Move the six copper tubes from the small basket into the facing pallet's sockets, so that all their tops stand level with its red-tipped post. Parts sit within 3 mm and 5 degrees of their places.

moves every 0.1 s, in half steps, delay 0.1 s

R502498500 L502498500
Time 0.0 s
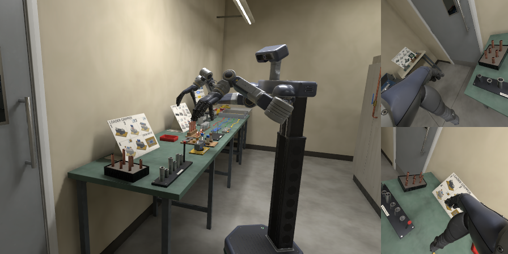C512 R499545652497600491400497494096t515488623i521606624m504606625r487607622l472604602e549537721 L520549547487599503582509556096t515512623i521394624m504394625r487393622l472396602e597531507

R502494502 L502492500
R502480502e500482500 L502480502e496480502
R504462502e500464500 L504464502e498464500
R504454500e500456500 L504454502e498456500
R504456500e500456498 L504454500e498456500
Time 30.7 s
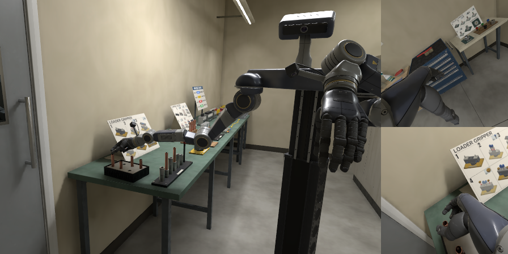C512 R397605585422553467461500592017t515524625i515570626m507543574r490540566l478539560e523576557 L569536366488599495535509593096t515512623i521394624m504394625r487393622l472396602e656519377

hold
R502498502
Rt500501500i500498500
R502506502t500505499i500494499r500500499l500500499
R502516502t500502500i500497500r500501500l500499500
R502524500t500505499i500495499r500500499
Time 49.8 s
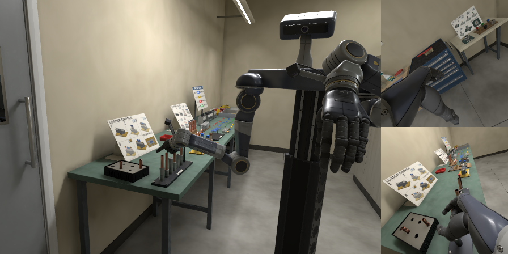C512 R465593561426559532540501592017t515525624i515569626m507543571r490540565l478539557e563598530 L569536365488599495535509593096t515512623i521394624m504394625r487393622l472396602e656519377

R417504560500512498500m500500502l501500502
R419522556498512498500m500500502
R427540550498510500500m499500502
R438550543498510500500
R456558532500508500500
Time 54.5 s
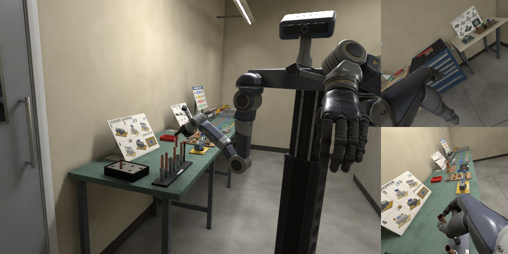C512 R487585607427561530538500592004t516533624i517559625m506545562r490542556l478542551e567599529 L569536365488599495535509593096t515512623i521394624m504394625r487393622l472396602e656519377

R508532504
R502516502
R502506502500500500500
hold
hold
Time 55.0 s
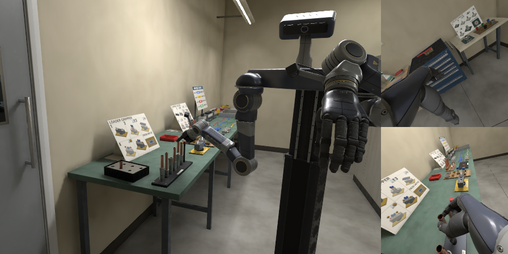C512 R489593608427561530538500593004t516533624i517559625m506545562r490542556l478542551e571599525 L569536365488599495535509593096t515512623i521394624m504394625r487393622l472396602e655519377

R500502502
R498504504
R498506504
R500506504
R502508502
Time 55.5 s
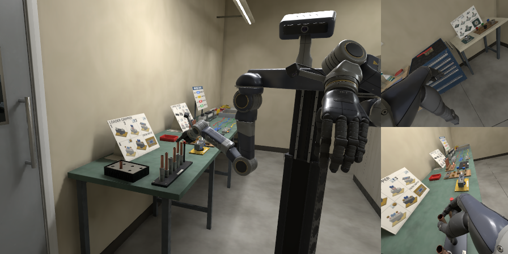C512 R488594609427561530538500593004t516533624i517559625m506545562r490542556l478542551e571599525 L569536365488599495535509593096t515512623i521394624m504394625r487393622l472396602e656519377

R502508500
R502510500
R502508502
R502506502
hold
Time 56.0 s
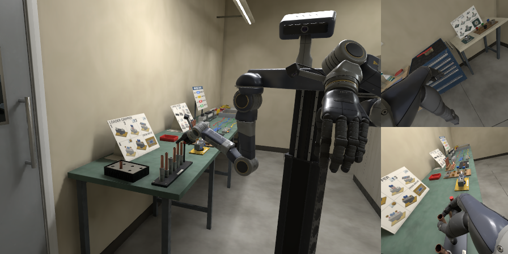C512 R488596609427561530538500593004t516533624i517559625m506545562r490542556l478542551e572598524 L569536365488599495535509593096t515512623i521394624m504394625r487393622l472396602e656519377

hold
R502500502
R502494502
R500490502
R500488502
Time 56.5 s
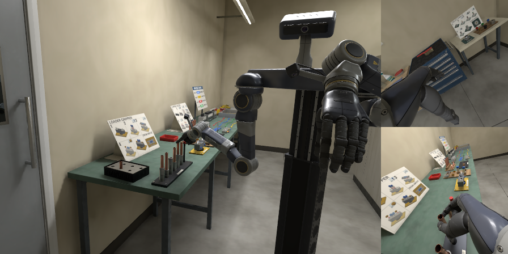C512 R488595609427561530538500593004t516533624i517559625m506545562r490542556l478542551e572599525 L569536365488599495535509593096t515512623i521394624m504394625r487393622l472396602e656519377

R502490502
hold
hold
hold
R502502506
R500502508
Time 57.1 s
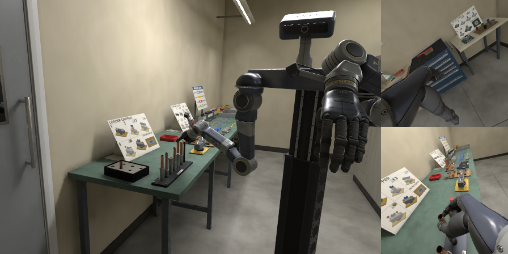C512 R488593609427561530538500593004t516533624i517559625m506545562r490542556l478542551e571599525 L569536365488599495535509593096t515512623i521394624m504394625r487393622l472396602e656519377

R500502508
R502502506
R502504504
R502506502
R502506502
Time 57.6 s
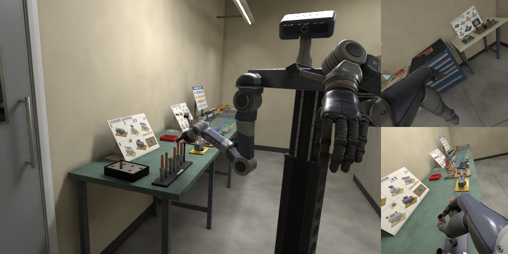C512 R488594610427561530538500593004t516533624i517559625m506545562r490542556l478542551e570599526 L569536365488599495535509593096t515512623i521394624m504394625r487393622l472396602e656519377

R502506502
R502508502
R502508500
hold
hold
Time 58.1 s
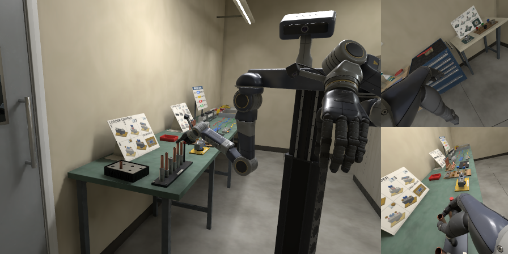C512 R488596610427561530538500593004t517533624i517559625m506545562r490542556l478542551e571599525 L569536365488599495535509593096t515512623i521394624m504394625r487393622l472396602e656519377

R500506502
hold
hold
R500500502
R500494502
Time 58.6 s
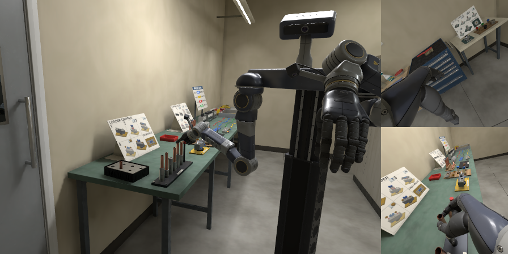C512 R488596610427561530538500593004t517533624i517559625m506545562r490542556l478542551e571599525 L569536365488599495535509593096t515512623i521394624m504394625r487393622l472396602e656519377

R500490502
R502488502
R502492502
R502496502
hold
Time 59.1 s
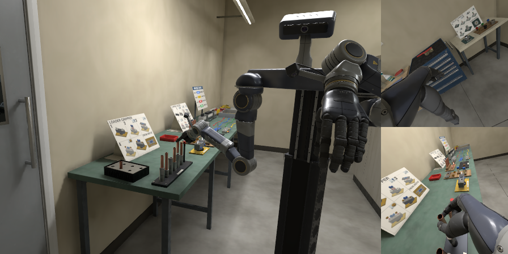C512 R488594610427561530538500593004t516533624i517559625m506545562r490542556l478542551e570599526 L569536365488599495535509593096t515512623i521394624m504394625r487393622l472396602e656519377

hold
R500502502
hold
R500504502
R500504502
R502506502
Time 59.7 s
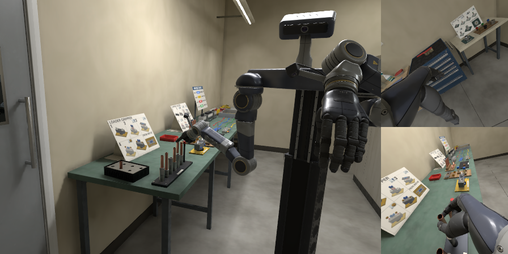C512 R488594610427561530538500593004t516533624i517559625m506545562r490542556l478542551e570599526 L569536365488599495535509593096t515512623i521394624m504394625r487393622l472396602e656519377

R502506502
R502508502
R502508500
R502508500
hold
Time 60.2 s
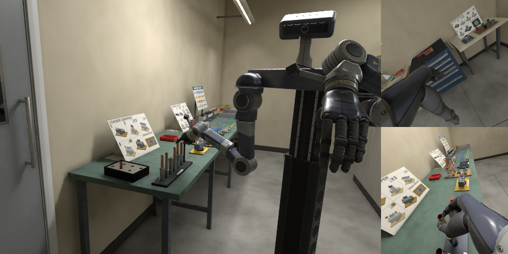C512 R488596610427561530538500593004t517533624i517559625m506545562r490542556l478542551e571599525 L569536365488599495535509593096t515512623i521394624m504394625r487393622l472396602e656519377

hold
hold
R500498502
R500492500
R502488496
R504490492
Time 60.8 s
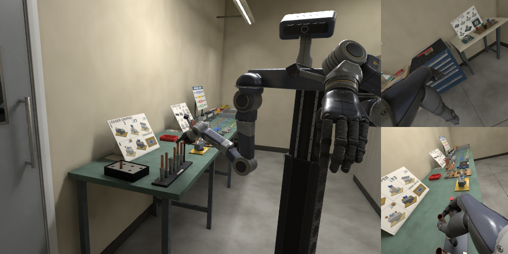C512 R488595610427561530538500592004t517533624i517559625m506545562r490542556l478542551e571599525 L569536365488599495535509593096t515512623i521394624m504394625r487393622l472396602e656519377

R506494490
R506498490
R502498494
hold
hold
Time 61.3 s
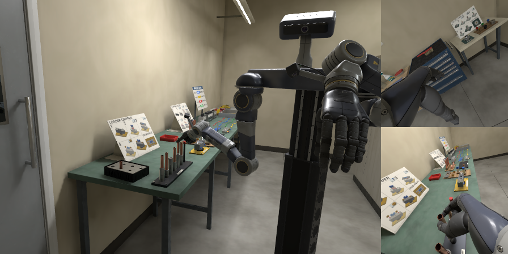C512 R489594608427561530538500593004t517533624i517559625m506545562r490542556l478542551e572598524 L569536365488599495535509593096t515512623i521394624m504394625r487393622l472396602e656519377

R502500502
hold
R502502500
R502504500
R500504502
R502504502
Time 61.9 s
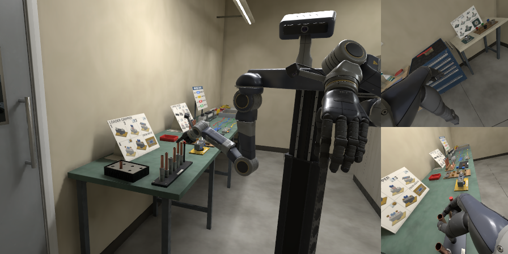C512 R489594608427561530538500593004t517533624i517559625m506545562r490542556l478542551e572598524 L569536365488599495535509593096t515512623i521394624m504394625r487393622l472396602e656519377

R502506502
R502508502
R502508502
R502508500
hold
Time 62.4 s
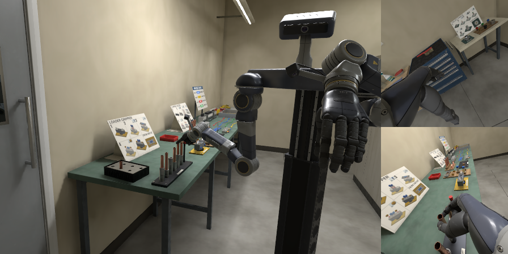C512 R489596608427561530538500593004t517533624i517559625m506545562r490542556l478542551e573598524 L569536365488599495535509593096t515512623i521394624m504394625r487393622l472396602e656519377

R500502502
hold
hold
R502506502
R502512504t499507498i500492497r499501500
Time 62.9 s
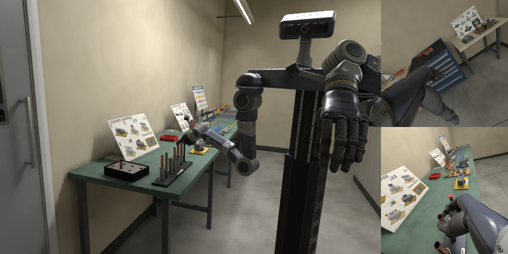C512 R489597608427561530538500593004t517533624i517559625m506545562r490542556l478542551e573598524 L569536365488599495535509593096t515512623i521394624m504394625r487393622l472396602e656519377

R502520504
R502524502
R502526502
R502524502t500505499i501494499
R502516502t500502500i500498500
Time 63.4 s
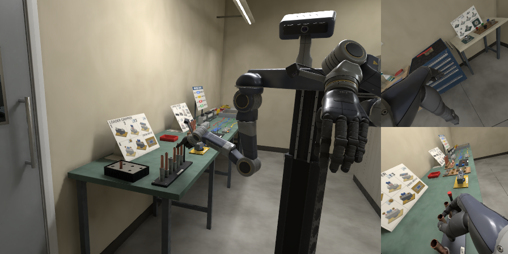C512 R489602608427561530538500593004t516533624i516559625m506545562r490543556l478542551e574598522 L569536365488599495535509593096t515512623i521394624m504394625r487393622l472396602e656519377

R502508502t500499500i500501500
Rt500498500i500502500
Rt500497500i500503500
R500500502i500503500
Ri500503500m500500501
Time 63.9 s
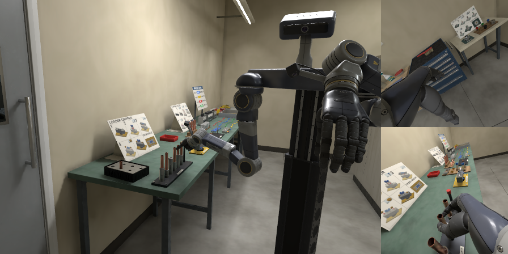C512 R489605608427561530538500593009t516530624i516562625m506545562r490543556l478542551e575598522 L569536365488599495535509593096t515512623i521394624m504394625r487393622l472396602e656519377

R500498500m500500502r500500503l500500503
R500486500t499495500i499505500m500498507r500498506l500499504
R500466500i499505500m500498509r500499504l501498506
R486454495m500499505r500498506l501499503
R463454488500498500500m500500502
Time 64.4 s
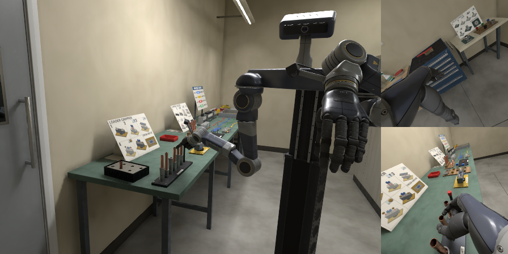C512 R489601608427561530538500593014t515526624i515568625m506543568r490542561l478541555e574598523 L569536365488599495535509593096t515512623i521394624m504394625r487393622l472396602e656519377

R435464479500496502500m500500502l500500502
R413478470500494502500m500500502r500500502
R402488465500494502500m500500502e448496543
R398496463502494502500m500500502e446492541
R402502465502494502500m500500502l501500501e444490535
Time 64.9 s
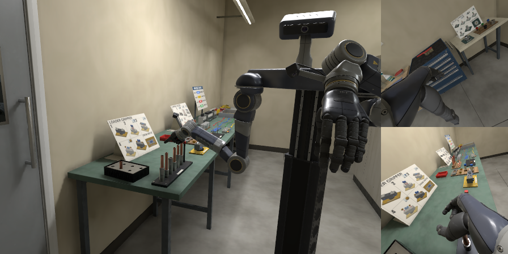C512 R469593601425560527534501594017t515525624i515570625m506543572r490540565l478540558e562598532 L569536365488599495535509593096t515512623i521394624m504394625r487393622l472396602e656519377

R400504461500492504500
R402510463500492504500m500501501l501499501
R402514463500492502500
R404518463500492502500
R404522463500492504500
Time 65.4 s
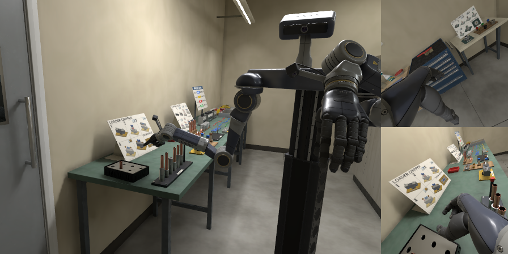C512 R441595590422558523528500596017t515525624i515570625m506543574r490540566l479539559e546594540 L569536365488599495535509593096t515512623i521394624m504394625r487393622l472396602e656519377

R406530465502494504500
R410538465502494502500
R425544470500494502500e444466505
R443548477500494502500
R465544486
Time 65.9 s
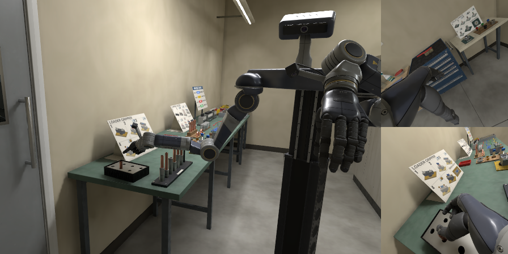C512 R415605580419556519523500597017t515525624i515570625m506544574r490540566l479539559e528585541 L569536365488599495535509593096t515512623i521394624m504394625r487393622l472396602e656519377

R484534493
R498520498
hold
hold
hold
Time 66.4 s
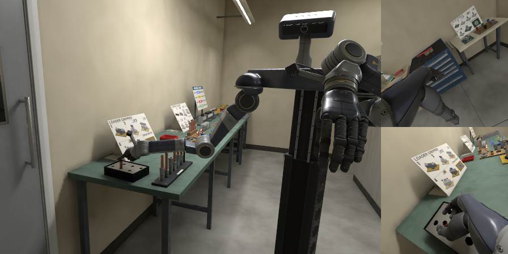C512 R410613578419556518521500598017t515525624i515570625m506544574r490540566l479539559e524582541 L569536365488599495535509593096t515512623i521394624m504394625r487393622l472396602e656519377

R502508502t500501500i500498500
R504518502t500502500i500497500
R504524502t501507499i501492499m500500498r500500498l500500498
R504528502t500501500i500498500m500500501r501500500l500500501
R502524500t500505499i500495499m500500499r500500499l500500499
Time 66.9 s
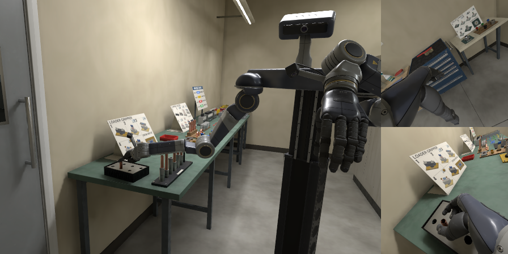C512 R410616578419556518521500598013t515527624i515566625m506544573r490540566l479539559e524582541 L569536365488599495535509593096t515512623i521394624m504394625r487393622l472396602e656519377

R502516500t500501501i500498501m500500502r500500501l500500501
R502508500i500496500
R502504500t499502501i500496501
Rt500504500i501494500
Rt500505500i501494500
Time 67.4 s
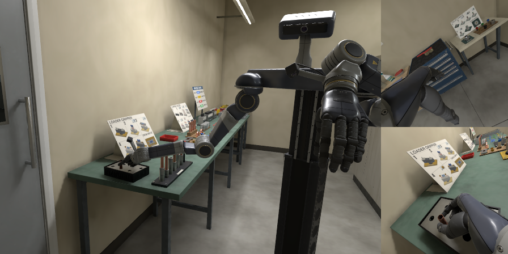C512 R410621578419556518521500598007t515530625i515561626m507544575r490540566l478539559e523582540 L569536365488599495535509593096t515512623i521394624m504394625r487393622l472396602e656519377

Rt500502499i500497499
Rt501506498i501494497m500500499r500500499l501500499
Rt501510497i502490496m500500497r500500497l501500497
hold
Rm500500497r500500497
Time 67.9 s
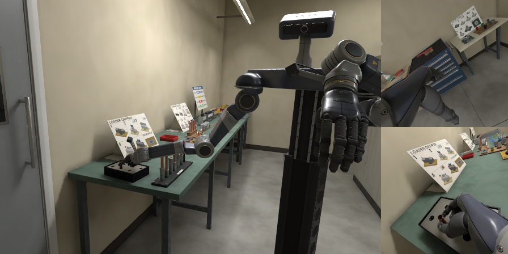C512 R410621578419556518521500598004t515532624i516558625m507544574r490540565l479539558e523582540 L569536365488599495535509593096t515512623i521394624m504394625r487393622l472396602e656519377

R504496500m500500497r500500497l501500497
Rm500500497
Rm500500497r500500497
Rm500500497r500501497l500500498
hold
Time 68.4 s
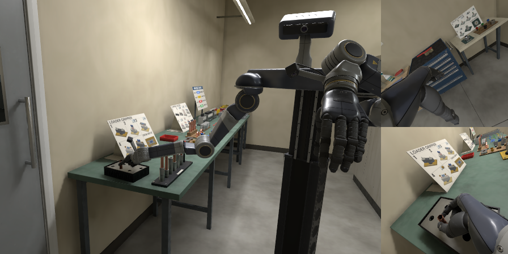C512 R411621578419556518521500598004t515532624i517558625m507544568r490540560l479539554e523582540 L569536365488599495535509593096t515512623i521394624m504394625r487393622l472396602e656519377

R502488500m500500497r500501497l500501498
R502472500
R504456502m500500497r499501498
R504444502
R514436501500502500500t502510497m500501498r499501499l500501499
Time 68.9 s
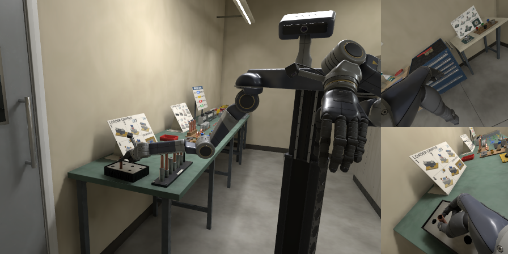C512 R411614578419556518521500598004t515532624i517558625m507544565r490541557l479540552e524583540 L569536365488599495535509593096t515512623i521394624m504394625r487393622l472396602e656519377

R532436502500504500500
R556440505500506500500
R578448506500506500500
R592456507500506500500
R598462507500508502500e566532493
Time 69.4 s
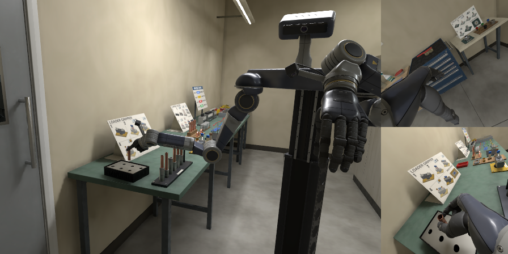C512 R427597579420556521526500597004t516533624i517558625m507545563r490542556l478541551e536590539 L569536365488599495535509593096t515512623i521394624m504394625r487393622l472396602e656519377

R600468507500508502500
R600474507500508500500
R602478507500508500500
R602482509500508500500
R602486509502508500500
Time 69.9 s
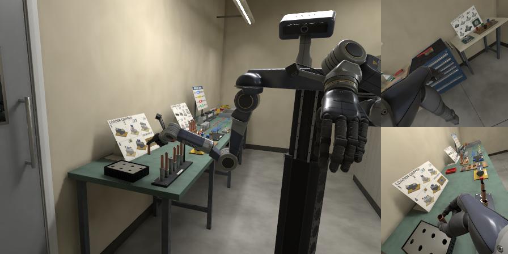C512 R452590581421556526532501595004t516533624i517558625m507545563r490542556l478541551e552596536 L569536365488599495535509593096t515512623i521394624m504394625r487393622l472396602e656519377

R602492507502508500500
R594500507500506500500
R580506508500506500500
R558514507
R534520504
